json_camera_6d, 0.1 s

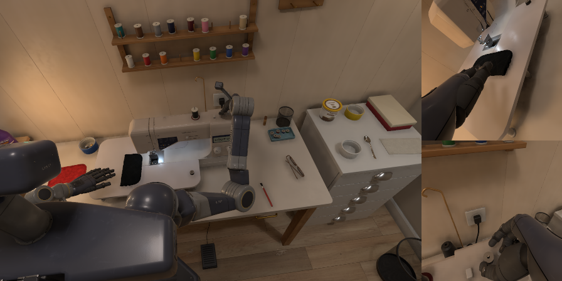R 56 -131 991, -46 31 83, 53 -66 54, 16, tips 15 25 124, 15 69 125, 6 43 74, -10 40 66, -21 39 59. L -492 226 1016, 9 51 85, -60 71 -36, 29, tips 56 -104 74, 27 -144 97, 4 -153 101, -18 -145 98, -40 -123 85. Base. Camera 1749, -4 -64 -77
{"right": {"position": [0.056, -0.131, 0.991], "rotation": [-0.709, -0.690, -0.142, 0.530, -0.655, 0.538], "gripper": 0.016, "thumb": [0.015, 0.025, 0.124], "index": [0.015, 0.069, 0.125], "middle": [0.006, 0.043, 0.074], "ring": [-0.010, 0.040, 0.066], "little": [-0.021, 0.039, 0.059]}, "left": {"position": [-0.492, 0.226, 1.016], "rotation": [0.794, 0.481, -0.371, -0.601, 0.712, -0.364], "gripper": 0.029, "thumb": [0.056, -0.104, 0.074], "index": [0.027, -0.144, 0.097], "middle": [0.004, -0.153, 0.101], "ring": [-0.018, -0.145, 0.098], "little": [-0.040, -0.123, 0.085]}, "base": [0.000, 0.000, 0.000]}

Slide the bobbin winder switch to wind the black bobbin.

{"right": {"position": [0.049, -0.131, 0.990], "rotation": [-0.709, -0.690, -0.143, 0.530, -0.656, 0.538], "gripper": 0.016, "thumb": [0.016, 0.026, 0.124], "index": [0.015, 0.069, 0.125], "middle": [0.006, 0.044, 0.074], "ring": [-0.010, 0.040, 0.066], "little": [-0.021, 0.039, 0.059]}, "left": {"position": [-0.492, 0.226, 1.016], "rotation": [0.794, 0.481, -0.371, -0.601, 0.712, -0.363], "gripper": 0.029, "thumb": [0.056, -0.104, 0.074], "index": [0.027, -0.143, 0.098], "middle": [0.004, -0.153, 0.101], "ring": [-0.018, -0.145, 0.098], "little": [-0.040, -0.122, 0.085]}, "base": [0.000, 0.000, -0.001]}
